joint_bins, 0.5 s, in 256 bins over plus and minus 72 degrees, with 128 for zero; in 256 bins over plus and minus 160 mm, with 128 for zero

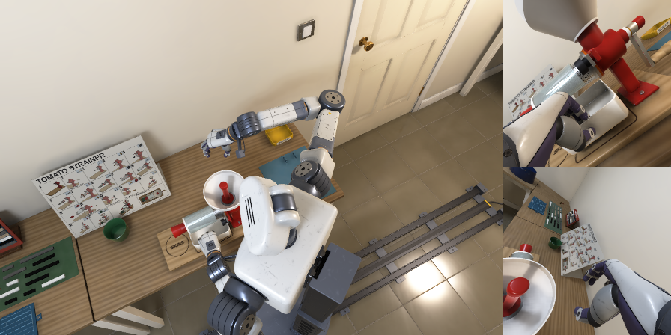R joints 56 76 -46 137 66 -63 33, 457 -229 1194, 17 4 -98, 87 46 17, 51, tips 15 14 124, 23 80 126, 6 80 125, -10 40 66, -21 39 60. L joints -20 8 -27 114 11 -32 -16, 387 -2 874, 34 -23 -91, -73 55 -41, 0, tips 16 -36 123, 20 -49 125, 5 -49 124, -12 -50 122, -27 -55 109. Torso joints 839. Base. Camera -89 256 2270, 32 -40 -86, -85 -52 -7

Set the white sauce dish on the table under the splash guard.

128 128 128 128 128 128 128 135 128 128 128 128 128 128 128 128 128 128 128 128 128 128 128 128 128 128 125 128 132 128 0 128 128 128 128 128 128 128 128 128 128 128 128 128 128 128 128 128 128 128
